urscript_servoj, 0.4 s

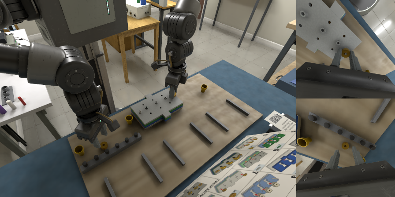R joints 102 31 -122 113 -63 0 -41, 473 -234 68, 0 0 -100, 51 -86 0, 40. L joints 107 9 -130 103 -51 9 -158, 499 115 72, 0 0 -100, -36 93 0, 25. Torso joints 779. Camera 799 -312 554, -52 48 -71, 68 73 -1
servoj([1.7839, 0.5372, -2.1245, 1.9741, -1.0923, -0.0002, -0.7147]) # right
rq_move(163) # right
servoj([1.8729, 0.1519, -2.2677, 1.7947, -0.8851, 0.1584, -2.7536]) # left
rq_move(197) # left
set_torso([0.779])

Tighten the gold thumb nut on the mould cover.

servoj([1.8532, 0.1671, -2.2318, 1.7896, -0.9245, 0.1492, -2.5074]) # left
rq_move(174) # left
